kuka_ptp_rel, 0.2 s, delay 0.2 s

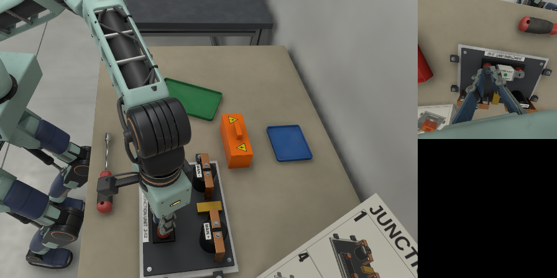R joints 4 57 -64 70 49 81 85, 518 -349 82, 0 0 -100, -53 85 0, 16. Torso joints 297. Camera 555 -620 674, 7 63 -77, 100 0 9

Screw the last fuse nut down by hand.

PTP_REL {A1 1.58, A2 -1.82, A3 4.35, A4 -0.35, A5 -3.94, A6 -1.52, A7 -20.87}
